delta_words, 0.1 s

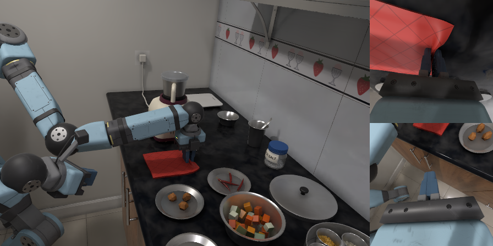R -204 446 535, 45 57 68, 84 0 -55, 0. L 55 542 793, 0 100 0, 93 0 36, 8. Camera 558, 4 46 89, 100 -8 0

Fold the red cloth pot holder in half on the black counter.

R right 0 L down 3 close 3
